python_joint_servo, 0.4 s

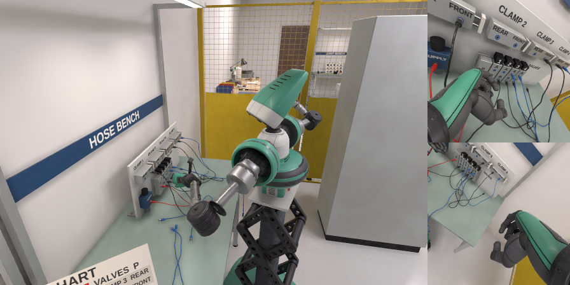R joints 99 116 -65 111 115 -86 -24, 288 -481 384, 0 0 -100, 91 42 0, 11, tips 17 29 107, 18 65 108, 7 44 74, -10 41 66, -22 39 59. L joints 29 67 -53 126 9 -31 135, 474 109 161, 32 -83 -45, -91 -40 10, 11, tips 17 -29 107, 18 -65 108, 6 -43 75, -10 -41 66, -21 -39 60. Torso joints 338. Base. Camera -275 1049 886, 46 -79 -40, -87 -50 -1
right.servo_j([1.736, 2.018, -1.141, 1.937, 2.015, -1.507, -0.416])
right.gripper.move(0.011)
right.move_thumb(0.017, 0.029, 0.107)
right.move_index(0.018, 0.065, 0.108)
right.move_middle(0.007, 0.044, 0.074)
right.move_ring(-0.010, 0.041, 0.066)
right.move_little(-0.022, 0.039, 0.059)
left.servo_j([0.509, 1.167, -0.933, 2.202, 0.155, -0.536, 2.349])
left.gripper.move(0.011)
left.move_thumb(0.017, -0.029, 0.107)
left.move_index(0.018, -0.065, 0.108)
left.move_middle(0.006, -0.043, 0.075)
left.move_ring(-0.010, -0.041, 0.066)
left.move_little(-0.021, -0.039, 0.060)
torso.move(0.338)
base.move(0.000, 0.000, 0.000)

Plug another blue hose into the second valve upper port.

right.gripper.move(0.010)
right.move_thumb(0.017, 0.028, 0.107)
right.move_middle(0.006, 0.044, 0.074)
right.move_ring(-0.010, 0.040, 0.065)
right.move_little(-0.021, 0.039, 0.058)
left.servo_j([0.582, 1.385, -1.026, 2.163, 0.152, 0.072, 2.185])
